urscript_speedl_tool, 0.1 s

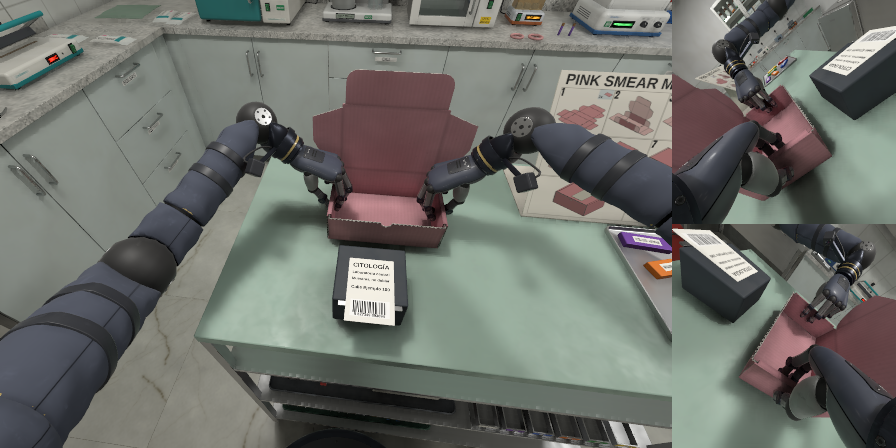R 216 470 441, 3 100 1, -99 3 14, 3, tips 15 37 123, 25 55 124, 4 56 123, -10 43 55, -22 41 50. L -7 464 467, 19 98 -3, -97 19 13, 3, tips 15 -38 123, 25 -56 124, 2 -56 123, -10 -44 57, -22 -42 51. Base. Head 0 49. Camera 1381, 0 75 66, 100 0 0

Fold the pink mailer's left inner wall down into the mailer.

speedl(in_tool([0.000, 0.000, 0.000, 0.00, 0.00, 0.00]), a=5) # right
rq_move(255) # right
set_thumb([0.000, 0.000, 0.000]) # right
set_index([0.000, 0.000, 0.000]) # right
set_middle([0.000, 0.000, 0.000]) # right
set_ring([0.000, 0.000, 0.000]) # right
set_little([0.000, 0.000, 0.000]) # right
speedl(in_tool([0.011, 0.000, -0.005, 0.50, -0.05, -0.03]), a=5) # left
rq_move(255) # left
set_thumb([0.000, 0.000, 0.000]) # left
set_index([0.000, 0.000, 0.000]) # left
set_middle([0.003, 0.010, -0.009]) # left
set_ring([0.000, 0.000, 0.000]) # left
set_little([0.000, 0.000, 0.000]) # left
set_base([0.000, 0.000, 0.00])
set_head([0.00, 0.00])
